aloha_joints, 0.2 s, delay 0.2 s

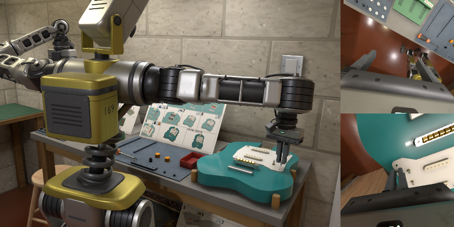R joints 72 92 -86 96 -91 76 -154, 338 -521 89, 0 0 -100, 37 93 0, 8. L joints 128 84 -97 118 -70 115 -141, 305 371 322, 0 0 -100, 0 -100 0, 110. Torso joints 471. Base. Camera -687 -487 503, 90 34 -26, 36 -93 1
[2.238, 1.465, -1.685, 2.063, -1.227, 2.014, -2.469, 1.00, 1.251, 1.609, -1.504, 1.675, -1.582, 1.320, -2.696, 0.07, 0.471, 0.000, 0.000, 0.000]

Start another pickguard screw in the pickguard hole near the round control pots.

[2.237, 1.464, -1.685, 2.063, -1.227, 2.014, -2.469, 1.00, 1.226, 1.619, -1.525, 1.697, -1.589, 1.275, -2.683, 0.00, 0.471, 0.000, 0.000, 0.000]
